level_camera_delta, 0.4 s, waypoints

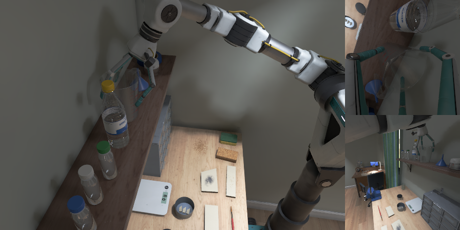R -168 467 634, -50 86 -11, -86 -47 22, 121, tips 0 -65 199, 56 30 200, -62 36 199. Base. Camera 1089, 0 66 75, 100 0 0

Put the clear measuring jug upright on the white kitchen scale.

R501479499500500500481t500518500i481495500m526483500 B500500500
